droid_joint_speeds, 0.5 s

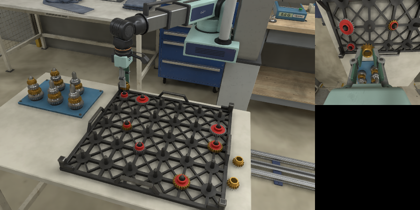R joints -67 94 115 115 0 -94 67, 318 634 165, -1 0 -100, 0 100 0, 28. Torso joints 655. Base. Camera -51 1482 736, 20 -77 -60, -96 -28 4

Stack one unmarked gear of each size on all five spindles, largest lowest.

[0.27, 0.03, 0.076, 0.076, 0.00, -0.03, -0.27, 0.83, 0.000, 0.000, 0.000, 0.000]
